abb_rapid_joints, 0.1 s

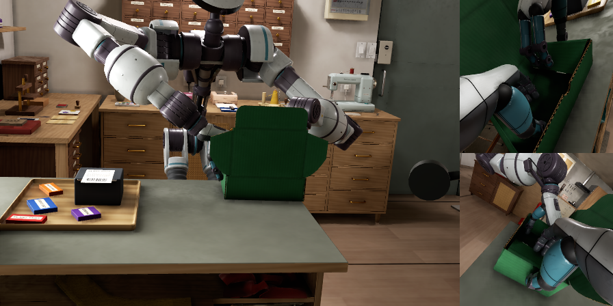R joints 135 42 -131 99 -18 25 101, 719 -69 923, 4 24 -97, 18 95 24, 56, tips 21 19 154, 30 96 154, 6 97 154. L joints 73 36 -46 106 56 -73 4, 736 71 883, 0 0 -100, -70 72 0, 56, tips 22 -20 153, 30 -97 154, 6 -96 154. Torso joints 434. Base. Camera 2173 -510 1361, -93 27 -24, 27 96 6
T_ROB_R: MoveAbsJ [135.4,41.5,-131.4,99.5,-17.6,25.1,100.9], vmax, fine, tool0;
T_ROB_R: g_MoveTo 56.5;
T_ROB_R: Set_thumb [21.4,19.4,153.7];
T_ROB_R: Set_index [29.9,96.1,154.5];
T_ROB_R: Set_middle [5.7,96.5,154.4];
T_ROB_L: MoveAbsJ [73.2,36.0,-46.4,105.5,55.8,-73.1,4.1], vmax, fine, tool0;
T_ROB_L: g_MoveTo 56.0;
T_ROB_L: Set_thumb [21.7,-19.8,153.2];
T_ROB_L: Set_index [30.0,-96.5,154.2];
T_ROB_L: Set_middle [5.9,-95.9,154.1];
Set_torso [434.2];
Set_base [0.0,0.0,0.0];

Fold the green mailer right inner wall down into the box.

T_ROB_R: MoveAbsJ [135.9,40.8,-132.2,99.3,-17.8,25.0,101.5], vmax, fine, tool0;
T_ROB_R: g_MoveTo 53.0;
T_ROB_R: Set_thumb [21.3,21.7,153.6];
T_ROB_R: Set_index [29.9,94.1,154.5];
T_ROB_R: Set_middle [5.4,96.1,154.4];
T_ROB_L: MoveAbsJ [72.8,36.0,-46.5,105.4,55.4,-72.6,4.0], vmax, fine, tool0;
T_ROB_L: g_MoveTo 56.4;
T_ROB_L: Set_thumb [22.8,-19.1,153.7];
T_ROB_L: Set_index [29.8,-96.1,154.2];
Set_base [0.1,0.0,0.0];
